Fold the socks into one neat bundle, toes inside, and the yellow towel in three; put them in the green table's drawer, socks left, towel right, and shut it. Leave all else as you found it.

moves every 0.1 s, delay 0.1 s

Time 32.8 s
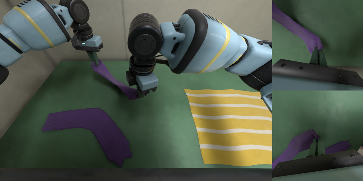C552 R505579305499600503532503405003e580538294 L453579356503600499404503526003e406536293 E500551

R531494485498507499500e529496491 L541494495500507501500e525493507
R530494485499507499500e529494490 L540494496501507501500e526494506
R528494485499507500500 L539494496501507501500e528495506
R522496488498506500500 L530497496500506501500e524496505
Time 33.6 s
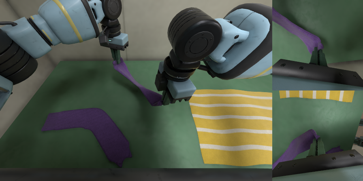C552 R524575295500600500517500401003e599536287 L478575352500600500409500541003e426532297 E500551

hold
hold
hold
B498498506
L500500500500500501500 B496496519
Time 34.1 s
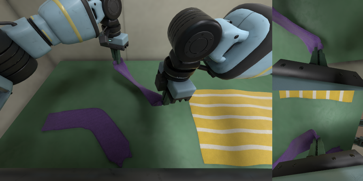C552 R524575295500600500517500401003e599536287 L478575352500600500409501541003e425532297 E500551

B493494533
B490492545
B487489556
B485487565
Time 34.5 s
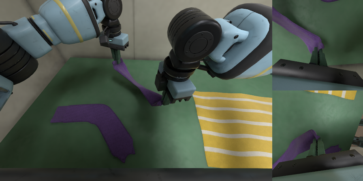C552 R524575295500600500517500401003e599536286 L478575352499600500409500541003e426532297 E500551

B484486570
B484486571
B484486572
B485487568
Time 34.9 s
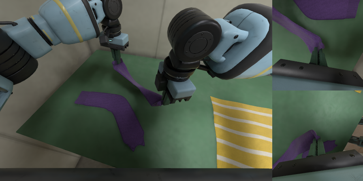C552 R524575295500600500517500401003e599536287 L478575352500600500409500541003e426532297 E500551

B487488561
B489490552
B491492542
R500500501 B493495528
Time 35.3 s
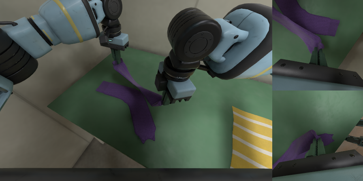C552 R524575295500600500517500401003e599536287 L478575352500600500409500541003e426532297 E500551

B497498514
hold
hold
hold
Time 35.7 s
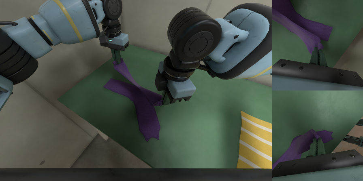C552 R524575295500600501517500401003e599536287 L478575352500600500409500541003e426532297 E500551

hold
hold
hold
R500501500 L500501500
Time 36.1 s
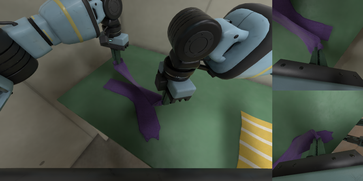C552 R524575295500600500517500401003e599536287 L478575352500600500409500541003e426532297 E500551

R498505497 L499505498
R496510493500501500500 L497510495500501500500
R494517489500502500500 L495516492500502500500
R492522486500502500500 L493522490500502499500
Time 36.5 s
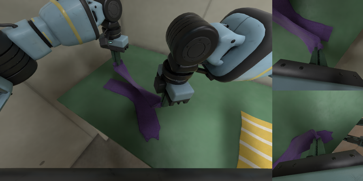C552 R523577294500600500516500401003e599537287 L478577351499600500409500542003e424534297 E500551

R490524487 L492524490
R489524489500501500500 L490524490
R490524490 L490524491
R490523492 L490523492
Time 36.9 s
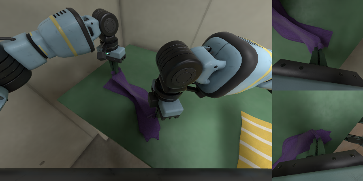C552 R519588288501600500514500401003e595543289 L474587347500600500410500544003e416540296 E500551

R491522493 L491522493e487508496
R493521494500500501514 L492521494500501500514
R495520495500500501504 L494520495500501500504
R495519496500500500515e495508501 L495519496500500500512
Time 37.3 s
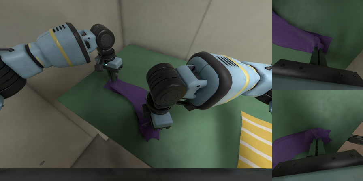C552 R515598285500600500513500401006e592549290 L470597344500600500410500544009e411544294 E500551

R496514495501500500500 L494514499499499499500
R498508493502500500532 L492509500499500498531
R500504492503500501500 L492504502499500497500
R501501492503500501516 L493501503499500497516
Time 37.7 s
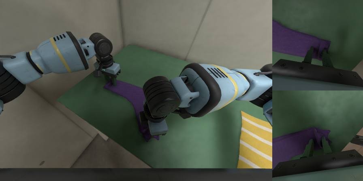C552 R513604283500600502513502401034e590552290 L467603343502600499410502544035e408547293 E500551

R502500492503500500500 L492499504499500497500
R502500492503500500500 L492500504498500497500
R501499494503500501500 L494500503
R501499495 L497500502499500499500
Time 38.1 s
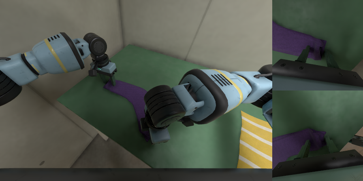C552 R514604279499600506513507401050e590552290 L464603345506600497410507544051e405548292 E500551

R500500498501500500500 L498500501500500499500
L499500500
R500500500
hold
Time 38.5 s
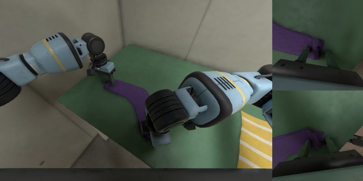C552 R514604278499600509513509401050e590552290 L463603345508600496411509544051e405549292 E500551

hold
R500502500 L500502500
R500504499 L500504501
R501504499 L500504501
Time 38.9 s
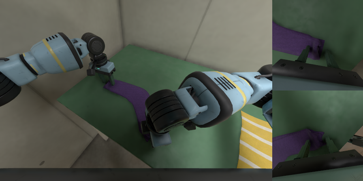C552 R514604278499600509513509401050e590552290 L463604346508600497411508544051e405549292 E500551

R501503500 L500502500
hold
L500501500
hold
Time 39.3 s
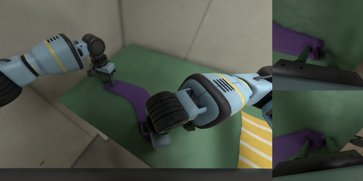C552 R514605278499600508513509401050e590553290 L463605346508600497411508544051e405549292 E500551

hold
R500501500 L500502500
R500502500 L501503500
R499502502500500500487 L502503499500500500487
R499502505 L504503498
R499502507500500500484 L507503497499500499478
R499502507 L508502497
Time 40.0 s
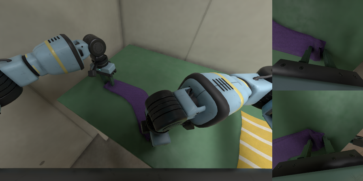C552 R514606279499600509513509401031e591553290 L464605345507600497411508544032e405549292 E500551

R500502506500500500490 L506502497500500500487
R499502507500500500490 L506503497
R499503507499500499492 L505504498500500501493
R499502508499500499493 L507504497500500500493
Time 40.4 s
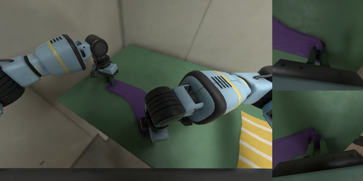C552 R513605282498600509513509401009e591553290 L467605344508600497411509544008e406550293 E500551

R500503506 L506504498
R499503503500500500500
hold
hold
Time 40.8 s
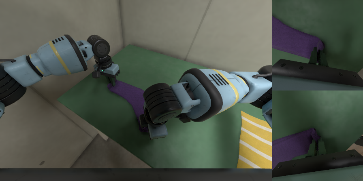C552 R513605284499600508513508401007e590552290 L468605343508600497411508544007e407550293 E500551

hold
R499498504 L501503500499500499500
R499491508 L501502500498500498500
R498483513 L501502500497500496500
R498477516 L500500500497500494500
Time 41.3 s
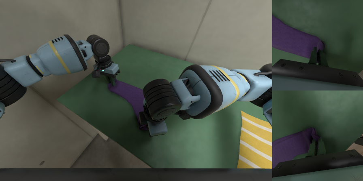C552 R513602286499600508513508401007e590551290 L468604343510599495411511544007e407550293 E500551

R497475519500498500500 L500499500497500493500
R496476521500496501500 L500500501496500493500
R496479523500492501500 L500500501496500492500
R497482526500489501500 L500500500496499491500
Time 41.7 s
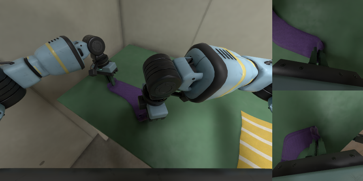C552 R511592294498600508518508402007e590545291 L468604343520597489413523543007e406552292 E500551

R496484527500487501500 L500500500496499491500
R495488526500487501500 L500500500496500491500
R492496523501489501500 L500500500497500494500
R490505520502491501500e490500503 L500501500498500497500
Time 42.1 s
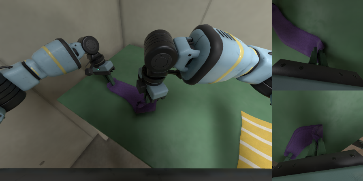C552 R510586306495600507536509407007e589542291 L468604343533593483416537541007e404555291 E500551

R488513519502492501500e489503503
R487517518503492501500
R488519517503493501500
R488519516503493501497
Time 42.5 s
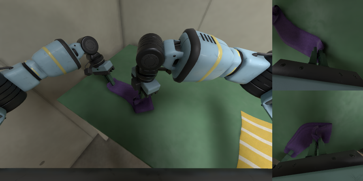C552 R504592314493599510547512413007e584544293 L468604343534592482417539541007e404556291 E500551

R487518516503493501500
R487517517503493501515
R489513515502494501500
R491510513502496501514
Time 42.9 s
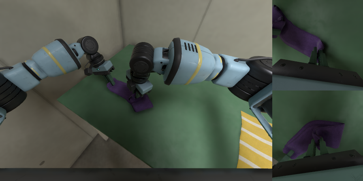C552 R499599322491599513556516419020e579548294 L468604343534592482417538541007e404556291 E500551

R492506510
R493502509500499500500
R491500511
R489499514
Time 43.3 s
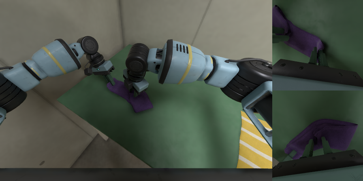C552 R495601326490599513559517421028e575550294 L468604343534592482417538541007e404556291 E500551

R490494514
R492488511
R496478505
R500471501e500482501
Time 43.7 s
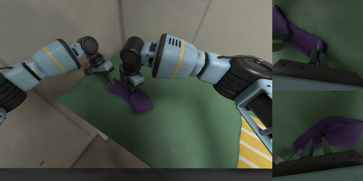C552 R492598331490599513559517421028e569548295 L468604343534592482417538541007e404556291 E500551

R501474499
R501483499
R501492500
R500497500
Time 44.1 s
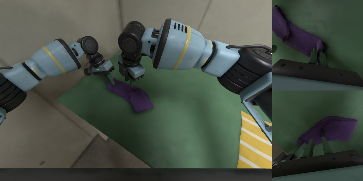C552 R492588331490599514559517421028e569542296 L468604343534592482417538541007e404556291 E500551

hold
hold
R508497501 L503496499
R519494501 L507490497
R532490502 L512481495
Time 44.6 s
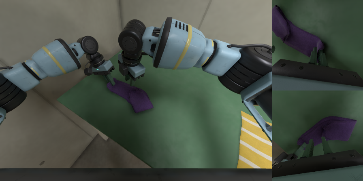C552 R493587331490599513559517421028e571542295 L469604343534592482417538540007e404555291 E500551

R541487503 L514476494
R545485503 L515474493e503486503
R545485503e538492489 L516475492500501500500
R541486502e532492489 L517479492502503502500
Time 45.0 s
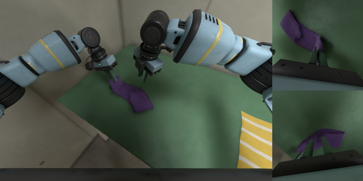C552 R510581332489598514558517421028e585540292 L474594340534592483417538541007e405551292 E500551

R537487503e528494489 L517482492503505504500
R534489503 L516486493504506507500
R532490502 L516489493505507508500
R531489502 L517488492506508508500
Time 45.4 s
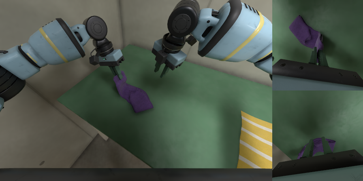C552 R527576333489598514559517421028e598537287 L482586337527595485418531548007e410545294 E500551

R531489502 L516489492506509509500
R531489502 L516489492506509509500
R531490502 L516489492506508509500
R530490502e517494488 L516491492506508508500
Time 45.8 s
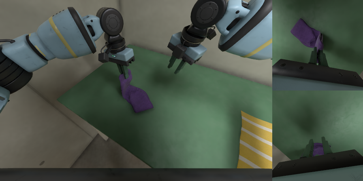C552 R541571334490598514559517421028e607537282 L489581333513599492422515560007e418539296 E500551

R527491502 L516493491506508507500
R519494502 L515500487504508505500
R510497501 L513509484502508503500
R504498500 L511515483500507501500
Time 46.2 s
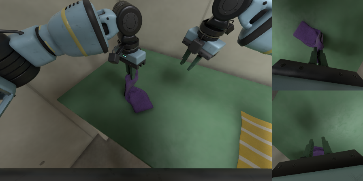C552 R552567334489598514559517421028e613535277 L496578329501600499429501570006e425535297 E500551

L511517481500507500500e504505501
L511518480500508500500
L511518480500508500500
L511518481500508499500
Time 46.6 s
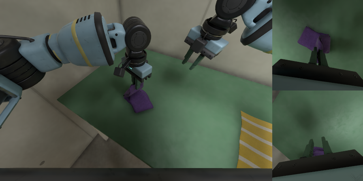C552 R553567334490598514559517421028e614535277 L501586320500600500437500578006e427538298 E500551

L512518481500508499500
L511518480499507500500
L511517481499506500518
L509512485500505500500
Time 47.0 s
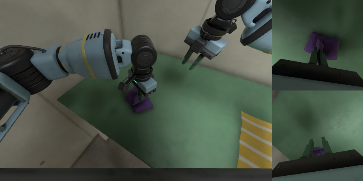C552 R553567334490599514559517421028e614535277 L506594312500600500447501584006e429543298 E500551

L507507487500503500516
L506503488500502500500
L507501489
L508500486
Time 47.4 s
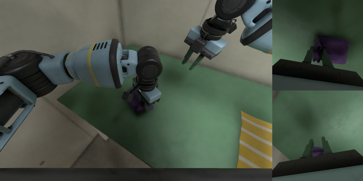C552 R553567334490599514559517421028e614535277 L509598306500600500451500587028e432545298 E500551

L509497485
L507488488
R500500500500501500504 L504479493500500500504e504485501
R500500500500502500500 L499472500500499500500
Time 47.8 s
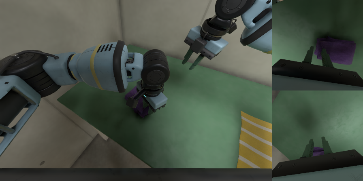C552 R553567334490599514559517421028e614535277 L512596300500600500451500587028e435545298 E500551

R500500500499505500500 L494470505500497500503
R500499501499513501500 L485476510500493500500
R499501501499521501500 L478486513499490500500
R499501500498525501500e498495501 L474491514499489500500
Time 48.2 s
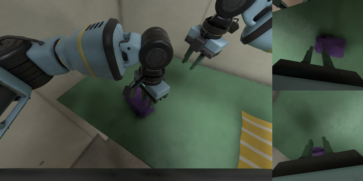C552 R553566334490599514550517415032e614535277 L509583301500600500447500585031e432537298 E500551

R500500500497527501505 L473492515500488500503
R501499500498527501500 L473493515500487500500
R500501500498527500500 L472493515500487500500
R500500500498527500500 L472493515500487501500
